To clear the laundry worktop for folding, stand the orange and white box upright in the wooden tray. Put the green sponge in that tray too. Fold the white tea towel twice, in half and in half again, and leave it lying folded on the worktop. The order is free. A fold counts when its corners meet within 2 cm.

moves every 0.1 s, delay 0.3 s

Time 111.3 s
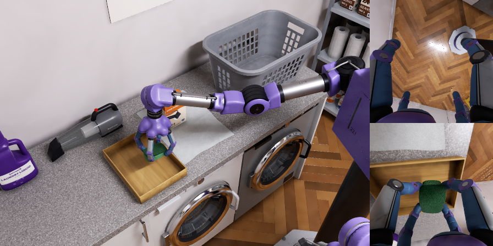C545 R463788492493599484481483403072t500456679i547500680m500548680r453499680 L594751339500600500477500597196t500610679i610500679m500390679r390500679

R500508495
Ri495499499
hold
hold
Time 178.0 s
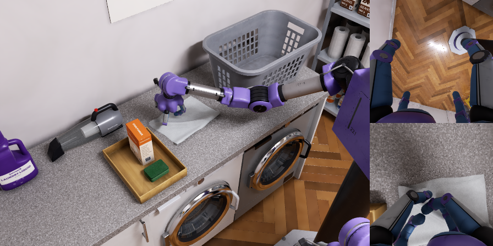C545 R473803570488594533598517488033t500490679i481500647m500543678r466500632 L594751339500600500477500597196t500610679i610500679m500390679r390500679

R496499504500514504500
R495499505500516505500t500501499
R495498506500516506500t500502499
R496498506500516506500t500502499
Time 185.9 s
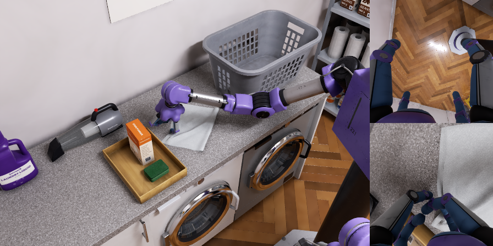C545 R473807556484595528549532419035t500492677i481500647m500547678r466500632 L594751339500600500477500597196t500610679i610500679m500390679r390500679

R505501488499493500500
R505501488499492500500
R506501488500492499500
R506501487500492499500
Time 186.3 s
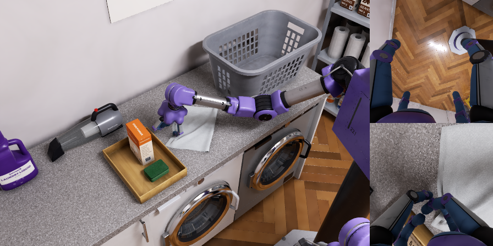C545 R475807550481595525559531425035t500492677i481500647m500547678r466500632 L594751339500600500477500597196t500610679i610500679m500390679r390500679

R506501487500492500500
R506501488499493500500
R505501489499493499500
R505501490500494499500
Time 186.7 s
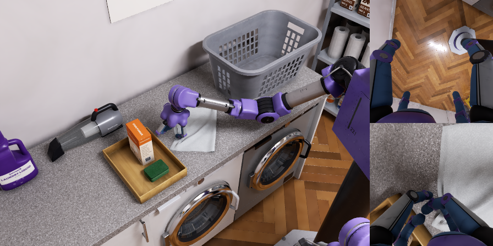C545 R478807545479595522567531433035t500492677i481500647m500547678r466500632 L594751339500600500477500597196t500610679i610500679m500390679r390500679

R503501494500496500500
hold
hold
R502501495500498500500
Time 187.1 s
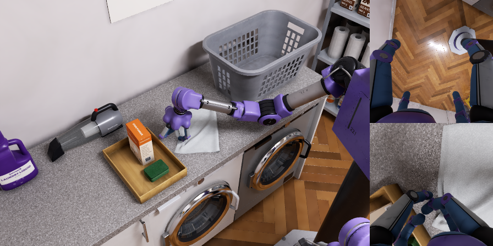C545 R480808540477595519574530439035t500492677i481500647m500547678r466500632 L594751339500600500477500597196t500610679i610500679m500390679r390500679

R505501490499495499500
R507502487499492499500m500503501
R508502486500491500500
R509501484500490500500
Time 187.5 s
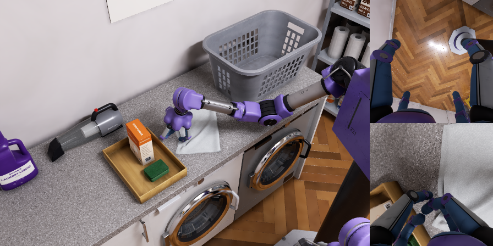C545 R480808539477596519575530440035t500492677i481500647m500547678r466500632 L594751339500600500477500597196t500610679i610500679m500390679r390500679

R509501484500490500500
R509501485500491500500
R509501485500491500500
R509501485500491500500
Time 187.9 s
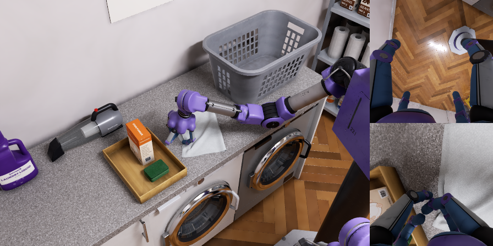C545 R483808533476596515582529450034t500492677i481500647m500546678r466500632 L594751339500600500477500597196t500610679i610500679m500390679r390500679

R509501484500490500500
R509501484500490500500
R510501485500491500500
R510501485500491500500
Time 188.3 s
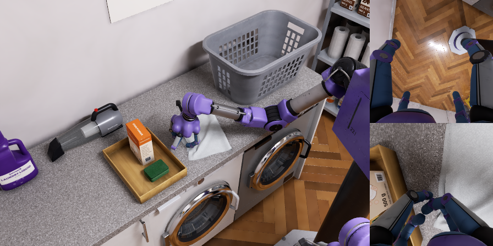C545 R488808526473596511589529464034t500492677i481500647m500546678r466500632 L594751339500600500477500597196t500610679i610500679m500390679r390500679

R510501484500490500500
R510501484500490500500
R511501485500491500500
R511501485500491499500
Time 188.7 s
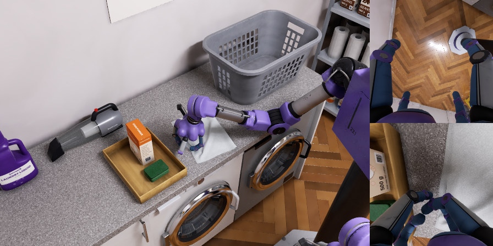C545 R491808520472596508592529475034t500492677i481500647m500546678r466500632 L594751339500600500477500597196t500610679i610500679m500390679r390500679

R512501484500490499500
R512501485499490500500
R512501485499491500500
R511501486500492500500
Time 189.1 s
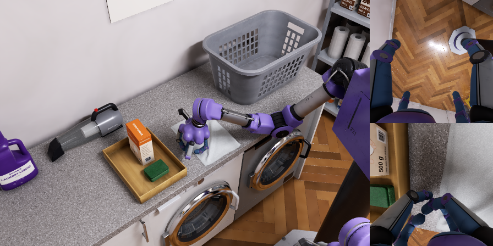C545 R496808513472596504595529488034t500492677i481500647m500546678r466500632 L594751339500600500477500597196t500610679i610500679m500390679r390500679

R509501488500493500500
R505501493500496500500
R502501498
hold
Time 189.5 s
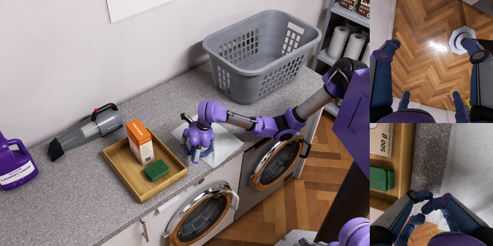C545 R501808506472596500596528502034t500492677i481500647m500546678r466500632 L594751339500600500477500597196t500610679i610500679m500390679r390500679

hold
R500497501499499503500
R500493501499499506500
R501490500499499508500
R501488496498498508500
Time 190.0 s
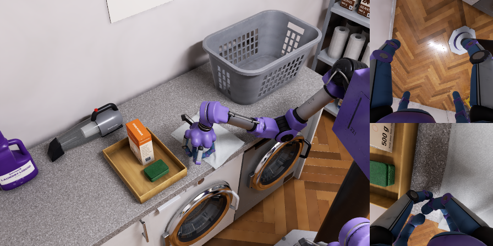C545 R502808505472596499596528505034t500492677i481500647m500546678r466500632 L594751339500600500477500597196t500610679i610500679m500390679r390500679

R503486491496496509500
R505485487495495510500
R507488483494494510500
R509491479493493510500
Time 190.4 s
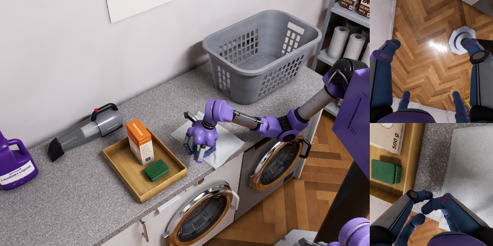C545 R502804504462593496592538506037t500492677i481500647m500549679r466500632 L594751339500600500477500597196t500610679i610500679m500390679r390500679

R513494476492492510500
R516496474492491510500
R520501472492491510500
R523505473492493510500
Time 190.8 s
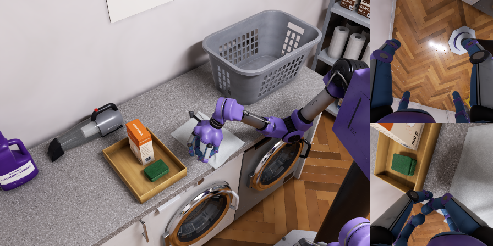C545 R505799497450586485585551510037t500492677i481500647m500549679r466500632 L594751339500600500477500597196t500610679i610500679m500390679r390500679

R525509480492500509500
R525512489492506508500
R522513499492510505500
R518511506493512503500
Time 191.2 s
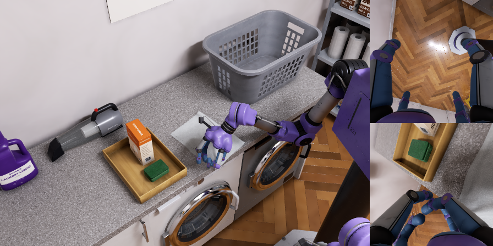C545 R513798485441575470575564513037t500492677i481500647m500549679r466500632 L594751339500600500477500597196t500610679i610500679m500390679r390500679

R514509510494514501500
R512507512495514501500
R511506513495514501500
R510507514495514501500
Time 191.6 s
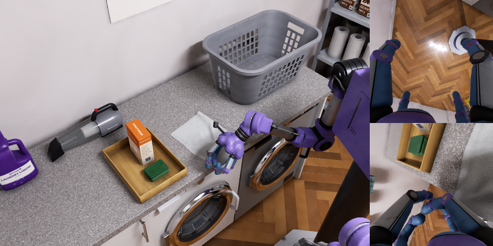C545 R521802484431566470570571496037t500492677i481500647m500549679r466500632 L594751339500600500477500597196t500610679i610500679m500390679r390500679

R509506513495513501500
R508506512495511501500
R506504510496509501500
R504503508498507501500
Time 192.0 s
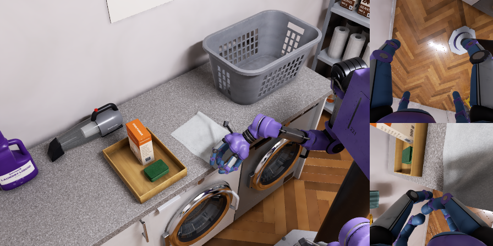C545 R526805489425563480567571476037t500492677i481500647m500549679r466500632 L594751339500600500477500597196t500610679i610500679m500390679r390500679

R502501504
hold
hold
hold
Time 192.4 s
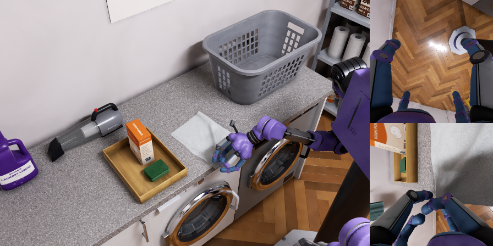C545 R528807494422561486562570464037t500492677i481500647m500549679r466500632 L594751339500600500477500597196t500610679i610500679m500390679r390500679

R500506501
R500510502
R500511504
R499509504
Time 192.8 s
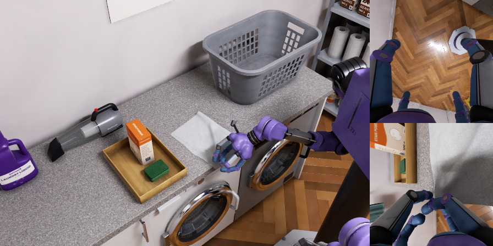C545 R529807494422561487561570463037t500492677i481500647m500549679r466500632 L594751339500600500477500597196t500610679i610500679m500390679r390500679

R498507504
R498505504
R499502503
hold
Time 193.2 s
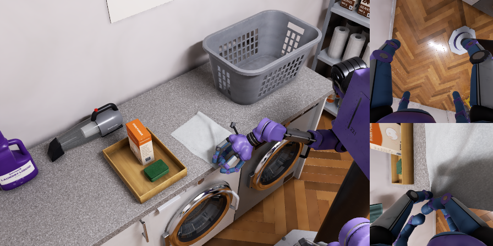C545 R529811496422561487561570463037t500492677i481500647m500549679r466500632 L594751339500600500477500597196t500610679i610500679m500390679r390500679

hold
Rm500490501
Rm500492502
Rm500491501
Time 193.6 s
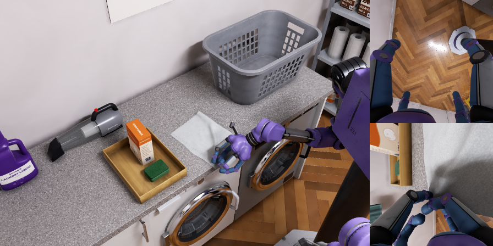C545 R528812497422561487561570463037t500492677i481500647m500549679r466500632 L594751339500600500477500597196t500610679i610500679m500390679r390500679

Rm500489499
Rm500488498
Rt500499501
Rt500498501
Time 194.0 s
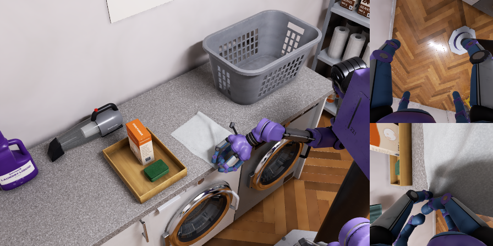C545 R528812497422561487561570463029t500492677i481500647m500540681r466500632 L594751339500600500477500597196t500610679i610500679m500390679r390500679

hold
hold
R500497500
R500493500
R500491500
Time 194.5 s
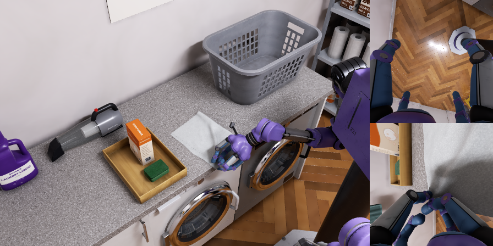C545 R528812497422561487561570463020t500491678i481500647m500530679r466500632 L594751339500600500477500597196t500610679i610500679m500390679r390500679

R500493500
R500496500
R500498500
hold
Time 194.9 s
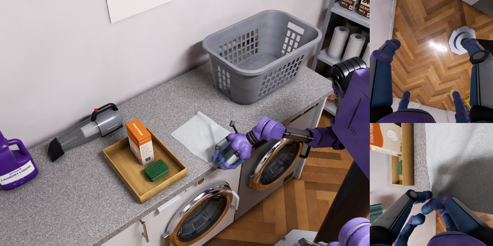C545 R528810497422561487561570463020t500490678i481500647m500530679r466500632 L594751339500600500477500597196t500610679i610500679m500390679r390500679

hold
Rm500492500
hold
Rm500492500
Rm501492500
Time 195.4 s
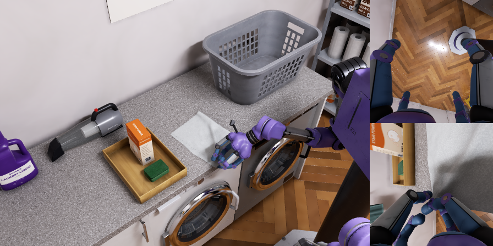C545 R528809497422561487561570463020t500490678i481500647m500530679r466500632 L594751339500600500477500597196t500610679i610500679m500390679r390500679

Rm502492500
Rm503492499
Rm505492499
Rm506492499
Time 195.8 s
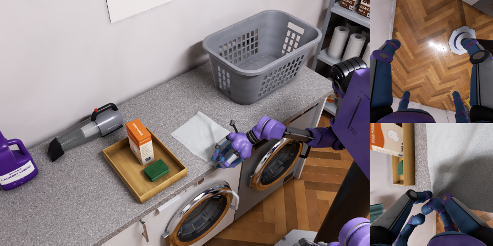C545 R528809497422561487561570463014t500490678i481500647m499524681r466500632 L594751339500600500477500597196t500610679i610500679m500390679r390500679

Rm507492499
Rm509492499
Rm510489497
hold
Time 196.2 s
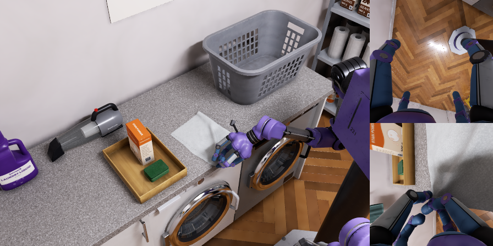C545 R529809497422562487561570463012t500490678i481500647m499522683r466500632 L594751339500600500477500597196t500610679i610500679m500390679r390500679

hold
R497499502
R497497501
R498495501
R499495501
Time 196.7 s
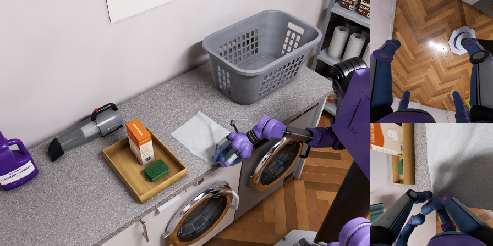C545 R529808496423562487562569463010t500491678i481500647m500520685r466500632 L594751339500600500477500597196t500610679i610500679m500390679r390500679

R499496501
hold
Rm507489495
hold
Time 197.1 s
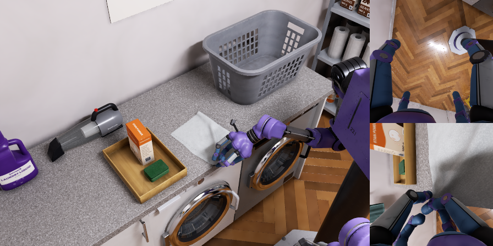C545 R529807496422562487562569463012t500491678i481500647m502522686r466500632 L594751339500600500477500597196t500610679i610500679m500390679r390500679

R499499502m504508501
Rm501508501
Rm498508501
Rm494508500
Rm494508500
Rm498507500
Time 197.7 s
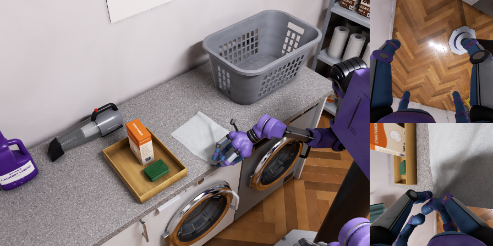C545 R529806496422561487561570463017t500491678i481500647m504527686r466500632 L594751339500600500477500597196t500610679i610500679m500390679r390500679

Rm501500498
Rm502496497
Rm501494497
Rm501494496
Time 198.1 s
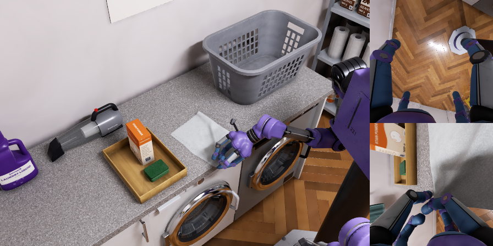C545 R529806496422561487561570463026t500490678i481500647m498536686r466500632 L594751339500600500477500597196t500610679i610500679m500390679r390500679

Rm500494496
Rm500494496
hold
hold
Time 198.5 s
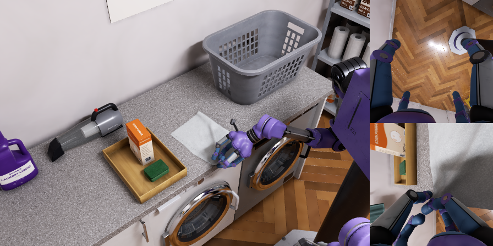C545 R529807496422561487561570463022t500490678i481500647m500532683r466500632 L594751339500600500477500597196t500610679i610500679m500390679r390500679

hold
Rm500492500
hold
Rm500492500
Rm500492499
Rm500492499
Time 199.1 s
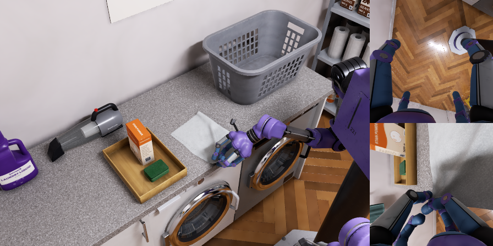C545 R529807496422561487561570463015t500490678i481500647m500525679r466500632 L594751339500600500477500597196t500610679i610500679m500390679r390500679

hold
Rm500496500
hold
hold
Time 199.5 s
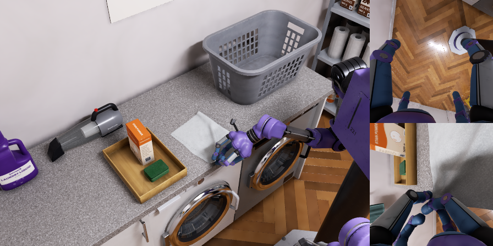C545 R529807496422561487561570463003t500491678i481500647m500513679r466500632 L594751339500600500477500597196t500610679i610500679m500390679r390500679

hold
R499499503497502502500
R499498505495504503500
R499498507494505503500
R499497507493506503500
